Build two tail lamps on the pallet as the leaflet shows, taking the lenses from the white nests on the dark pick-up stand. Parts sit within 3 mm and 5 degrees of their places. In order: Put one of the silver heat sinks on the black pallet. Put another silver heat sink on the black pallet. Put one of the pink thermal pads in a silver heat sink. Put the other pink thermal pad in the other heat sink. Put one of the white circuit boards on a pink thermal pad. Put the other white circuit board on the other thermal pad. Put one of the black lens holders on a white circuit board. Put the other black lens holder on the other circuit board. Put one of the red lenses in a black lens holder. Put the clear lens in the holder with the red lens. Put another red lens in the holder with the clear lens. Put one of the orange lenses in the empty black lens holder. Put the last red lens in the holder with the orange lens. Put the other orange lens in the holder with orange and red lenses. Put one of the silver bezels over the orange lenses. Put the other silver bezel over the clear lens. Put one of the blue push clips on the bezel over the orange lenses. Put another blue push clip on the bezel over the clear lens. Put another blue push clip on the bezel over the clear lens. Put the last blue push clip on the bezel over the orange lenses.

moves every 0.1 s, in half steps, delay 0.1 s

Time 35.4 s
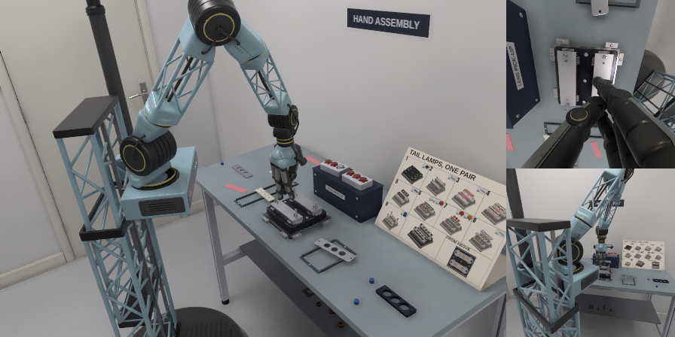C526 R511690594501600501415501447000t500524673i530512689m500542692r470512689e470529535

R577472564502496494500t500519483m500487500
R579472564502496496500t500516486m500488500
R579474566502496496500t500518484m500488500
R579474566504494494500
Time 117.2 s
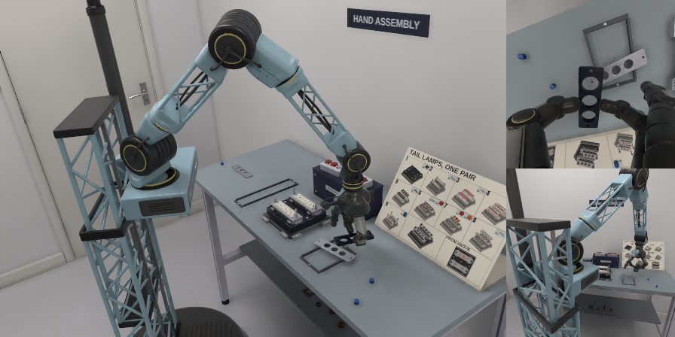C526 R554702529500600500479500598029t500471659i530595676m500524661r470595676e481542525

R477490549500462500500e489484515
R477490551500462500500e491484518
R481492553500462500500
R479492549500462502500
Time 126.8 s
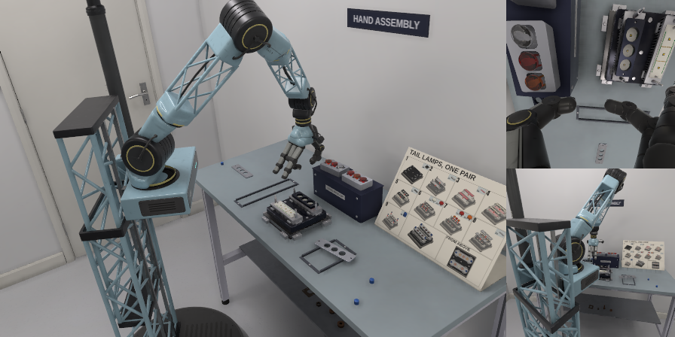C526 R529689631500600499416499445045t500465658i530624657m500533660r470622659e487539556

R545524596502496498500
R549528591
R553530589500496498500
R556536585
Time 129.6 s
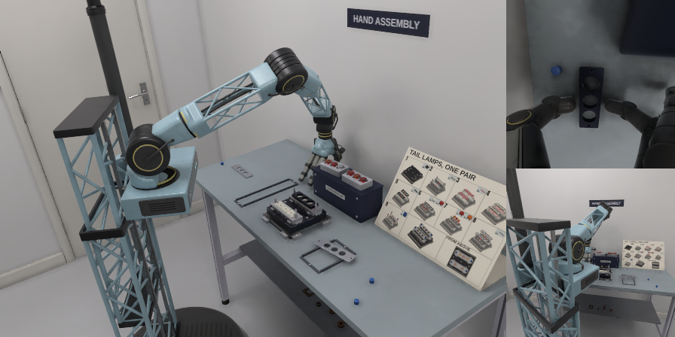C526 R555725674500600500420500440045t500465658i530624657m500533660r470622659e514584592

hold
R500500500
hold
Rm500498500r500503498
Rt500503500m500495500
hold
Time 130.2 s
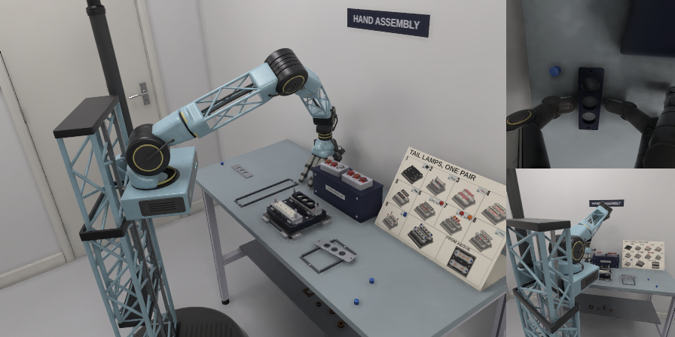C526 R555726674500600500420500440044t500465658i530624657m500533660r470623659e514584592

Rt500504500m500495500
Rt500506500m500495500
Rm500495500
Rt500504500m500495500
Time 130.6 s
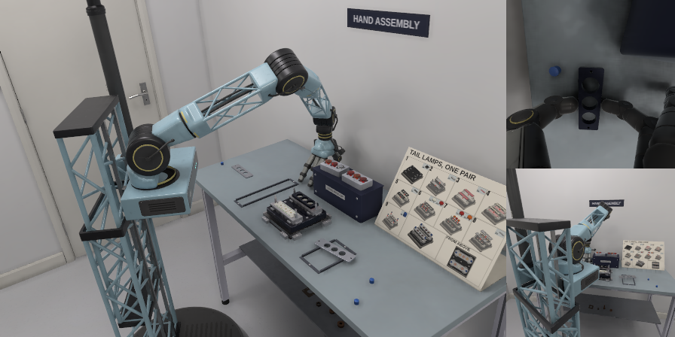C526 R555726674500600500420500440034t500469658i530624657m500527660r470624657e514584592

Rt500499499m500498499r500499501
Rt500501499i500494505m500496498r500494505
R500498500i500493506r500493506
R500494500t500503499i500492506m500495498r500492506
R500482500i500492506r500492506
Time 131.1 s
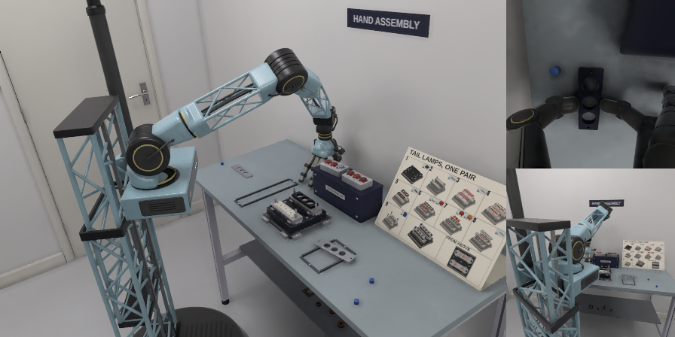C526 R555726674500600500420500440032t500470658i530620661m500525660r470620661e514584592

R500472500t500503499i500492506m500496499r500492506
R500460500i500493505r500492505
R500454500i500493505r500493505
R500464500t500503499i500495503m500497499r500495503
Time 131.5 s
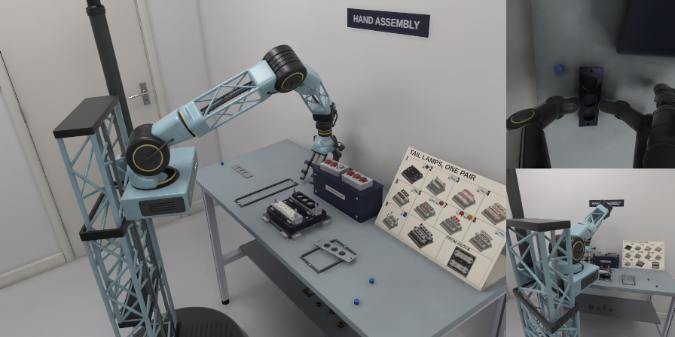C526 R555721674500600500420500440029t500470658i530612667m500523659r470612667e512581591

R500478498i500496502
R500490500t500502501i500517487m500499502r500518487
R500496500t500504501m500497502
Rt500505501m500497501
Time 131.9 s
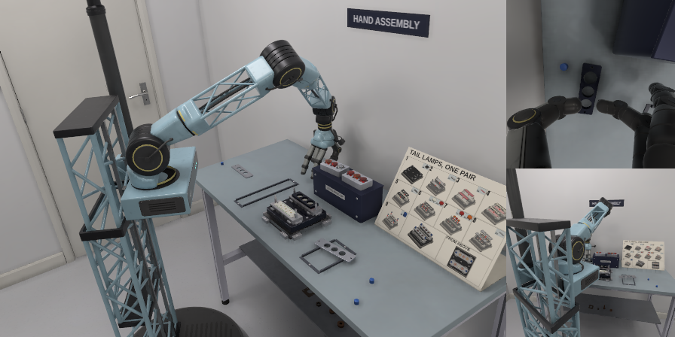C526 R555715673500600500420500440022t500474657i530609668m500519659r470610668e511577590

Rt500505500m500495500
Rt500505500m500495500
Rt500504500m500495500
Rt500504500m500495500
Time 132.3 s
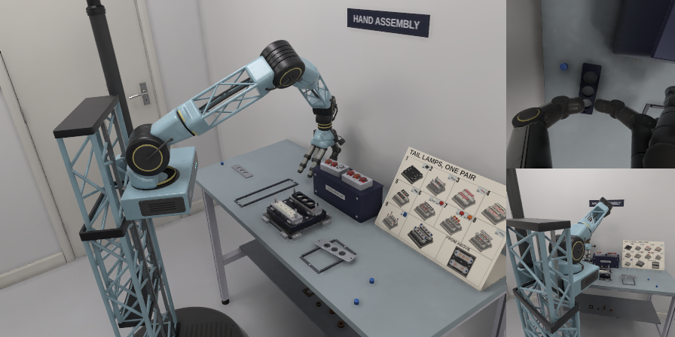C526 R555715674500600500420500440012t500479658i530624657m500515660r470624657e511577590

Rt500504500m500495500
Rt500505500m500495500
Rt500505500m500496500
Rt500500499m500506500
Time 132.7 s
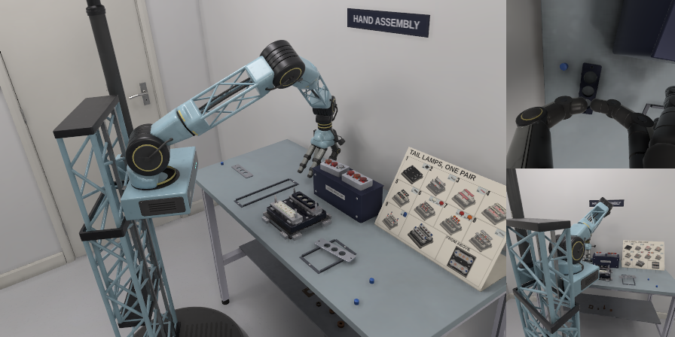C526 R555715674500600500420500440002t500483658i530624657m500509660r470624657e511577590

R502500500500504500500t500495500m500511500
R502500502500508500500t500491500m500513500
R504502504500512500500t500489500m500513500
R504502502500512500500t500488500m500512500
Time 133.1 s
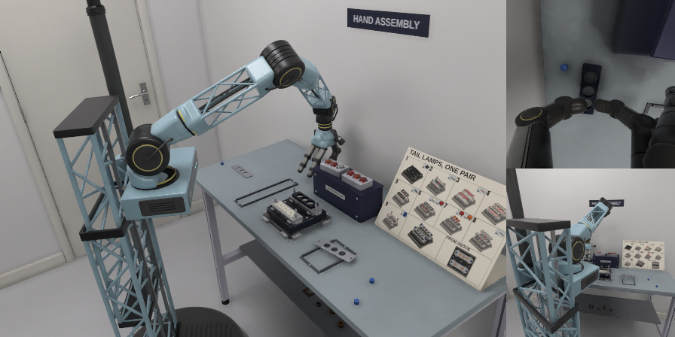C526 R555715674500600500418500443012t500481658i530624657m500517660r470625657e511577590

R504502502500510500500t500488500m500512500
R504502502502508500500t500490500
Rm500505500
R500500498
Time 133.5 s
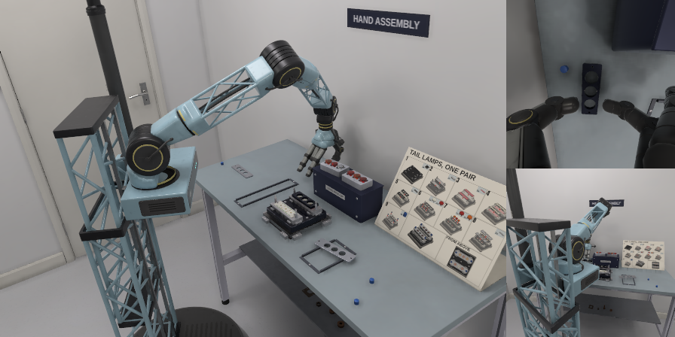C526 R556715675500600500414500449039t500468658i530624657m500531660r470625657e511578591

hold
hold
hold
R500508500
R498516498498500500500
